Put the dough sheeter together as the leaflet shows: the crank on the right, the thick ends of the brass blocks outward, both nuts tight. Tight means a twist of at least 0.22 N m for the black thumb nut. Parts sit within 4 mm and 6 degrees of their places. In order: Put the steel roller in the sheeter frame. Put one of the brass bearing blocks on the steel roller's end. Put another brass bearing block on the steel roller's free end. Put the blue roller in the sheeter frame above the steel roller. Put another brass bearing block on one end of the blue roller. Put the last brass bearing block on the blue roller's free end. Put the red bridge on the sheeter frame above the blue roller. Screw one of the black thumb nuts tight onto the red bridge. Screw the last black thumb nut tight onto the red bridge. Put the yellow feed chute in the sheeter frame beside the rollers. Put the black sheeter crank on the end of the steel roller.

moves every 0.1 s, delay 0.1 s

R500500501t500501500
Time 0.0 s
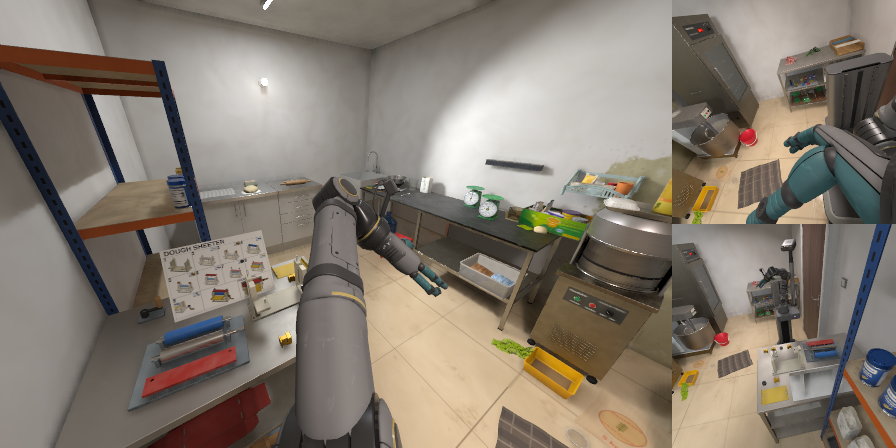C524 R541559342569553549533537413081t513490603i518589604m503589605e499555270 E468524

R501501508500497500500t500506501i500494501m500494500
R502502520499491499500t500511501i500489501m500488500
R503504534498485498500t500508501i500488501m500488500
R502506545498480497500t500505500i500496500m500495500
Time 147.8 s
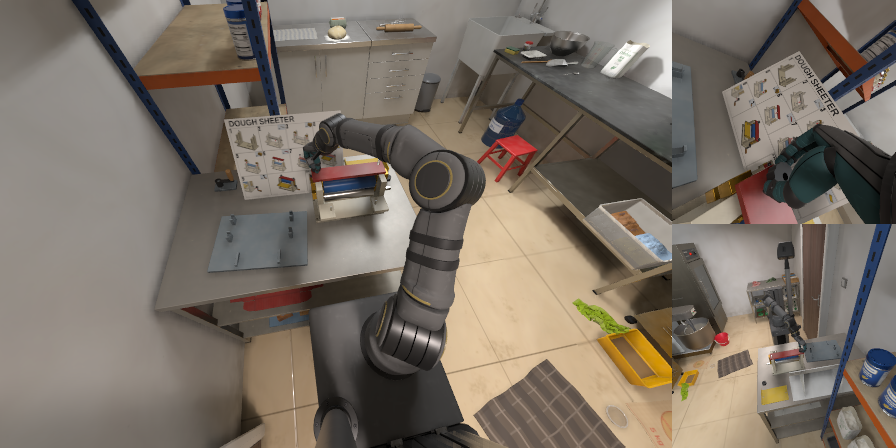C555 R479623399501600503439498580023t513520604i516553605m504557605e541560316 E489555

R492498506507500507500t500499500
R488494508511500510500t500500499i500503500m500503500
R484490510514500513500t500502499i499503500m500503500
R483488513515500513500t500502499i500507500m500506500
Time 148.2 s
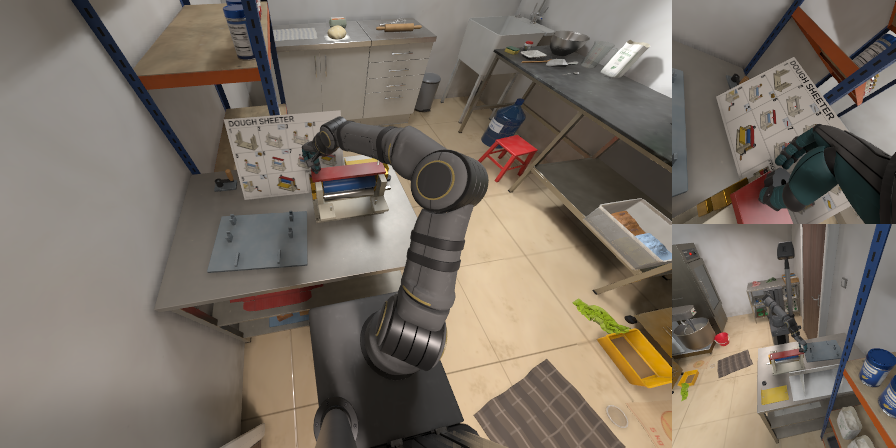C555 R477623400495599510440489579033t513511604i516554605m504559605e541559315 E489555

R483490519511500510500t498500500i500512501m500511500
R486495524t497494500i501517501m500515500
R494499528t496485500i501519500m499517500
R504500527t499484500i501519500m499517500
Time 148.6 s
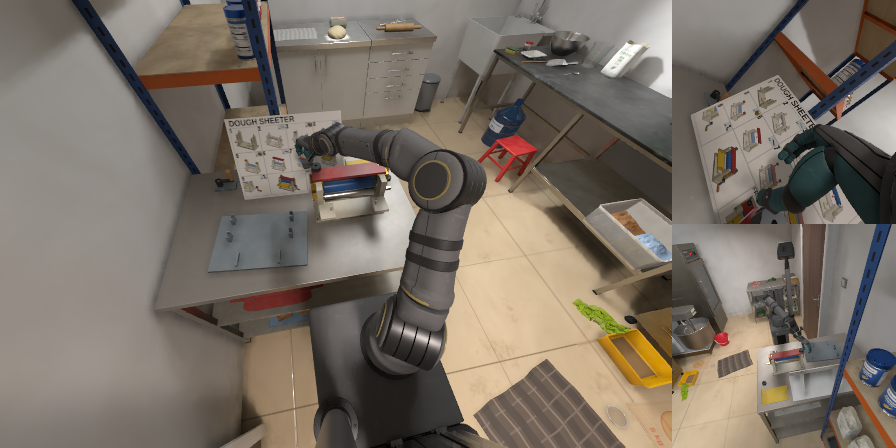C555 R471619406483596523442471576048t513508604i516567606m504570605e540559316 E489555

R516500520t500486499i501515499m500514500
R524500510t501491498i501509498
R526500496t499492498m500504500
R523500484t498490497
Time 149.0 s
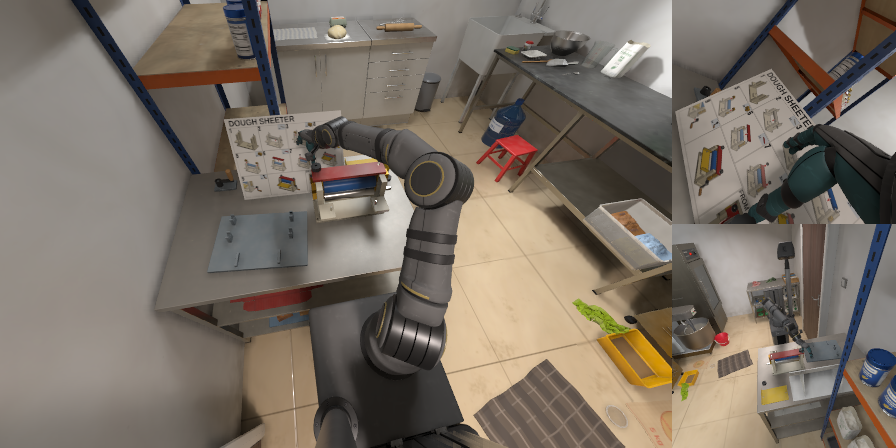C555 R474619413482596523442471576080t515496605i517588605m504588605e542565320 E489555

R511500475t499489496
R498500473t501491497
R485500480t502495498i500503499
R477500490500500500500t501500500
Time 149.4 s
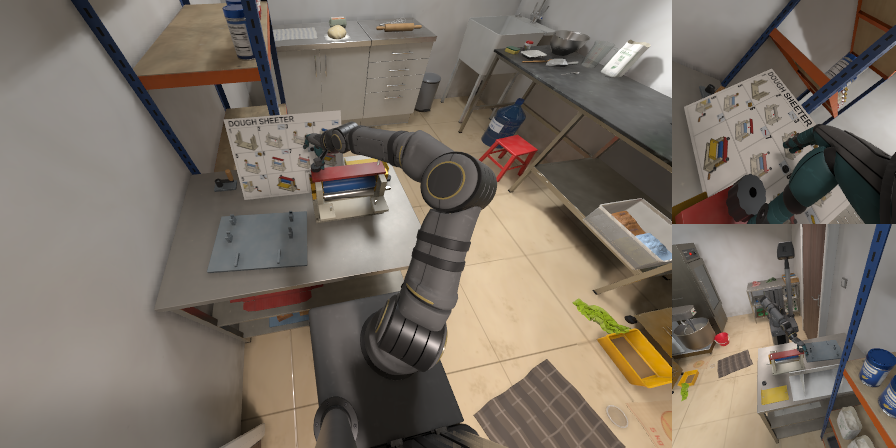C555 R478620407482596523442471576081t511486602i518586605m503590605e546560315 E489555

R475500503t501504502
R480499515t502505503
R491500524t502507503
R503500527t498510504
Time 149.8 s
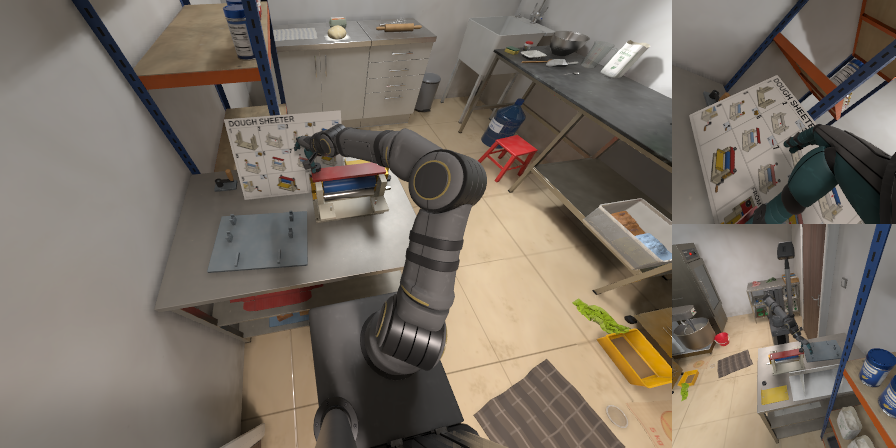C555 R471620406482596523442471576081t515482601i518588604m503590605e540559316 E489555

R517501521t494510503
R527501512
R528500498t491501500
R524500486t492495499
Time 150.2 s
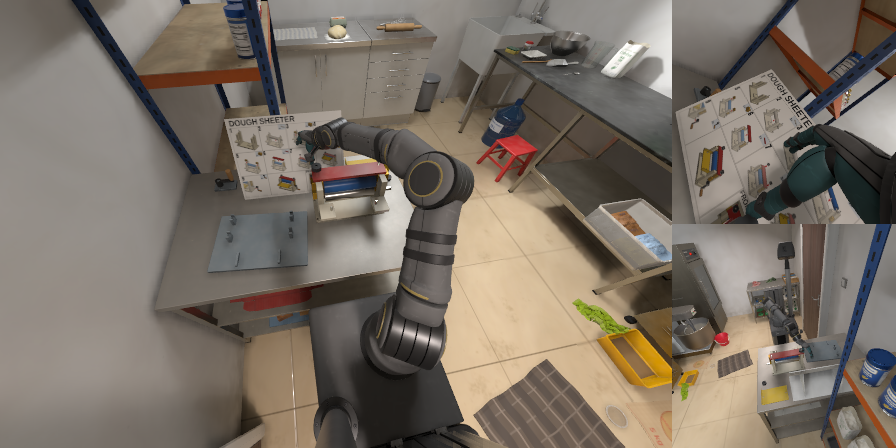C555 R474620413482596523443471576079t516497605i518588604m503590605e542564320 E489555

R511500477t496493498
R498500474t499493498
R485500480t501495499
R477500489t505496499
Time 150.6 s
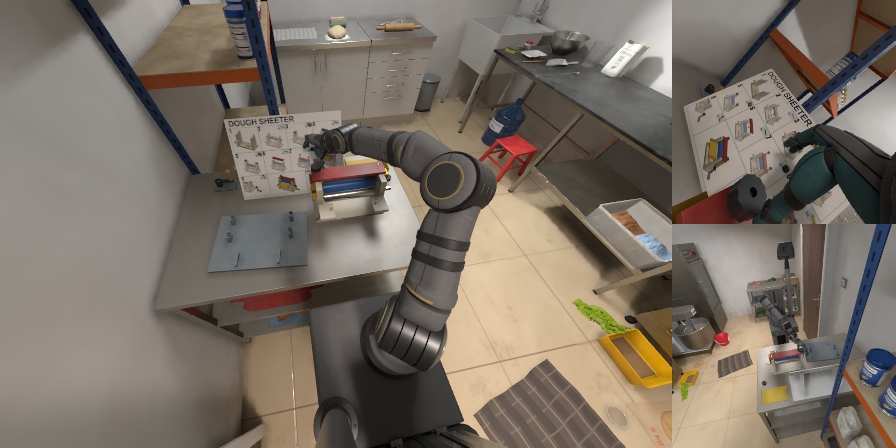C555 R478620407482595524442470576081t506492603i518588604m503590605e545560315 E489555

R475500504t507499500
R477500515t508502502
R489499525t505506503e494518520
R502500528t500507503
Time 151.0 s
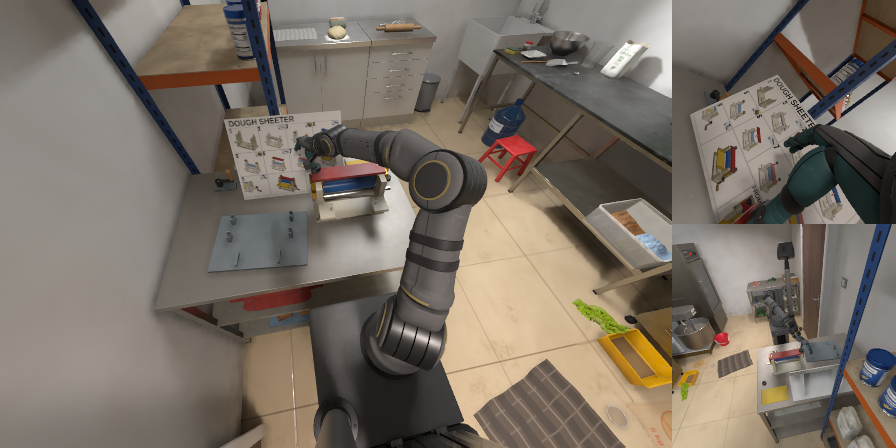C555 R471620406482596523442471576081t515483601i518588604m503590605e540559316 E489555

R517500522t497509503
R527500514t493507502
R529502499
R525502487t489496498
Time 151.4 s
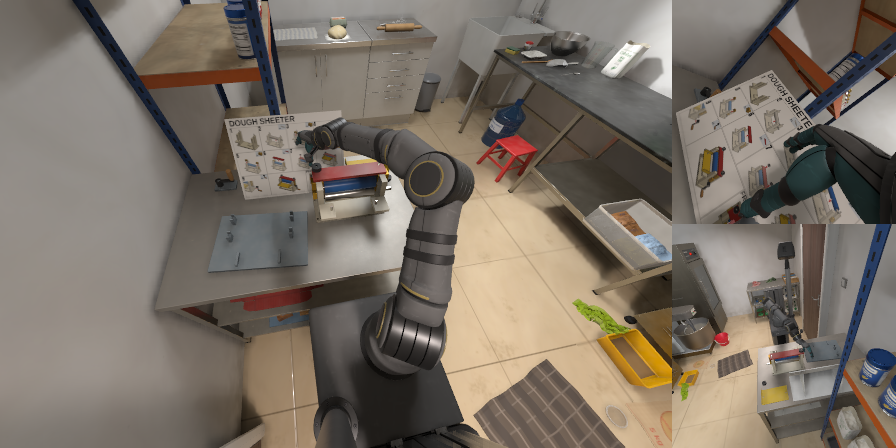C555 R473620412482596523443471577080t522496605i518588604m503590605e542564320 E489555

R512501476t490490497
R499500473t495487496
R485500479t500490497
R477500489t504494498
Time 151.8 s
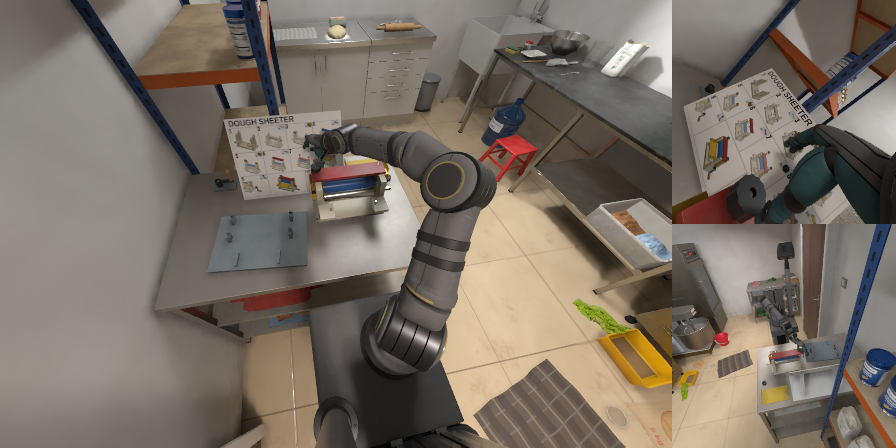C555 R478620407482595524442470576081t506493603i518588604m503590605e546560315 E489555

R475500504t506499500
R478500516t507504502
R489500525t504508503
R503501529t501510503
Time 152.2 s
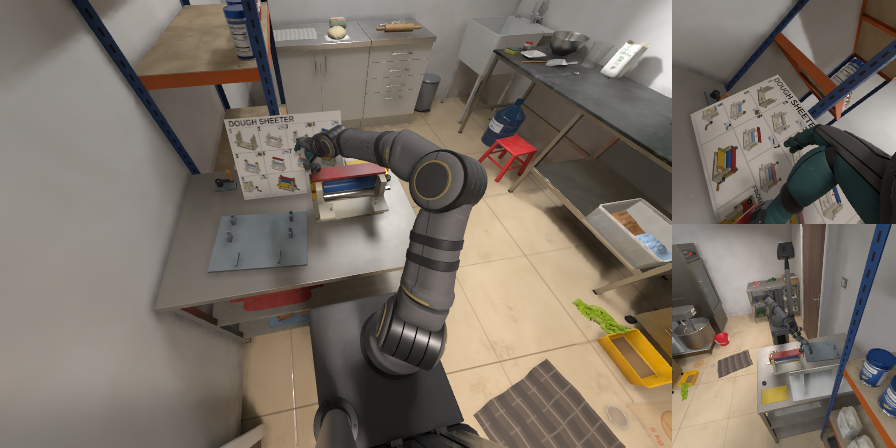C555 R471620405482596523442471576081t513484601i518588604m503590605e540559316 E489555

R518500523t498509503
R527500516t495507502
R523500508t493503501
R514500504t493499499
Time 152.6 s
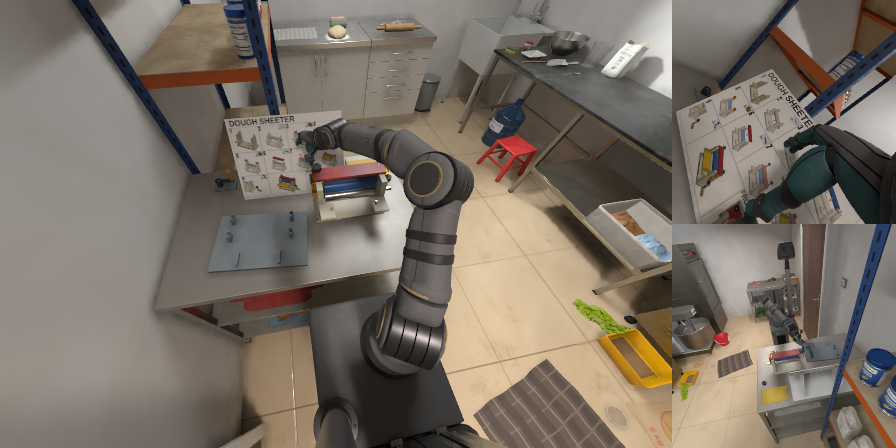C555 R473620413482596523442471576078t518498605i518588604m503590605e542564320 E489555

Rt498494499
Rt500493499
Rt501493499
R501500500
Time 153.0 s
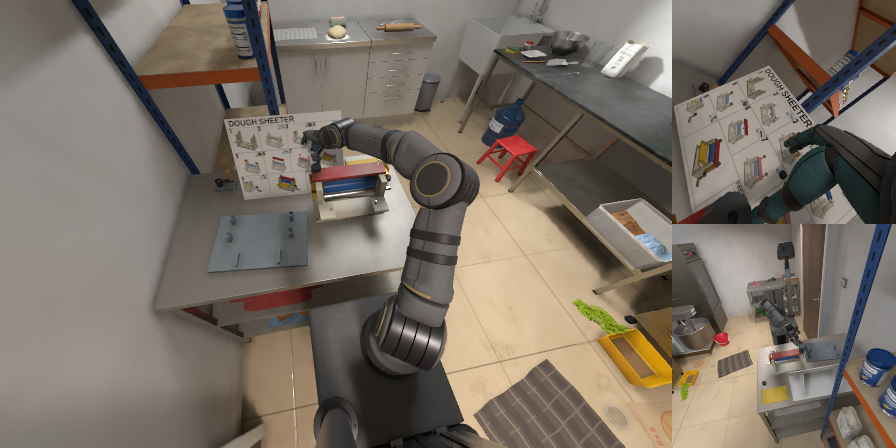C555 R476620414482596523442471576081t512492604i518588604m503590605e544565320 E489555

R502500498
R507500490
R510499482
R506499475
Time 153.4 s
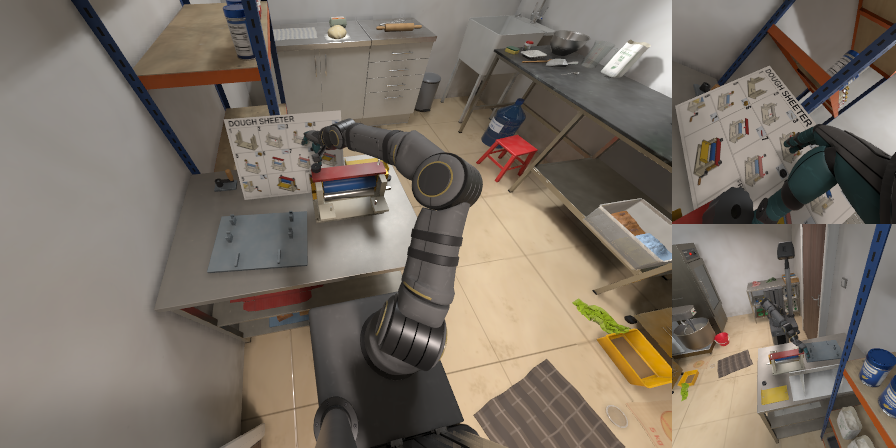C555 R478620412482596524442471576081t512490603i518588604m503590605e544565319 E489555

R496499474
R483500480
R475500490t505499500
R474500504t506501501
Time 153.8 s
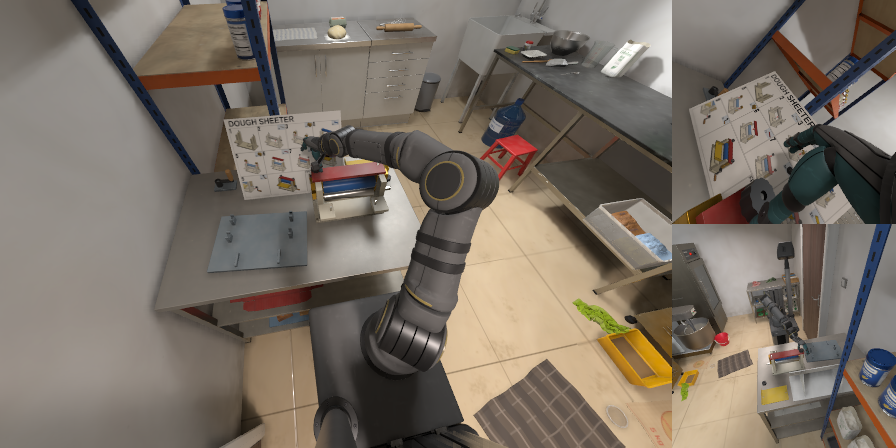C555 R476620404482596524442470576081t509487602i518588604m503590605e544559314 E489555

R479500516t506504502
R491500525t504506503
R504500527t500508503
R518500521t497508503
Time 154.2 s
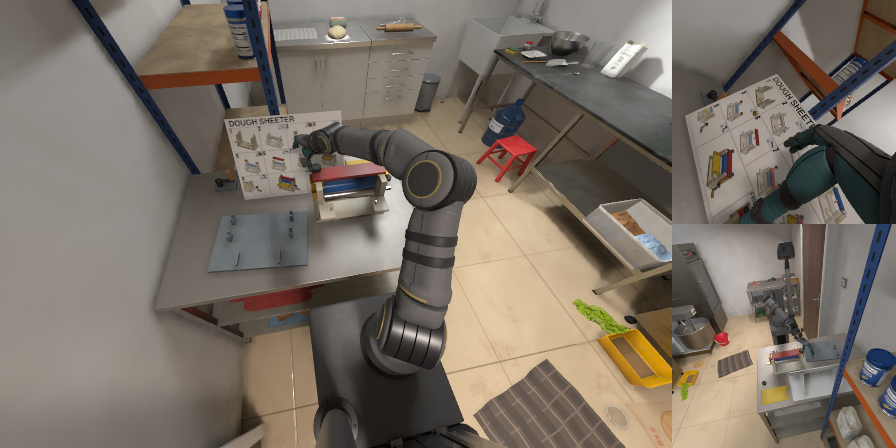C555 R470620409482596523442471576081t520486602i518588604m503590605e539561317 E489555

R527500512t494505502
R528500497t492500500
R523500485t490495498
R510500475t491489497
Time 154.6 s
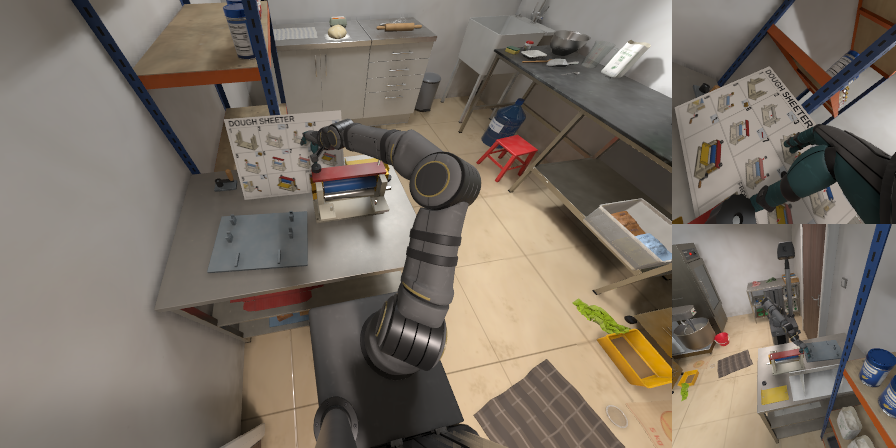C555 R477620412482596524443470576075t516502606i518588604m503590605e543564319 E489555

R497500473t496486496
R484500480t500488496
R476500490t504492498
R475500505t506496499
